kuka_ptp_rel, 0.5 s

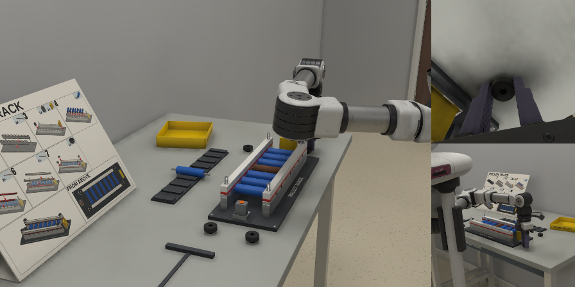R joints -12 94 84 124 83 93 -62, 493 -307 838, 0 0 -100, -77 -64 -1, 27. Torso joints 529. Base. Camera 812 1077 1354, -4 -94 -34, -100 4 -1

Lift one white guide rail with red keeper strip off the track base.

PTP_REL {A1 0.07, A2 0.13, A3 -0.20, A4 0.02, A5 -0.22, A6 0.09, A7 -0.11}
GRIP(40.6)
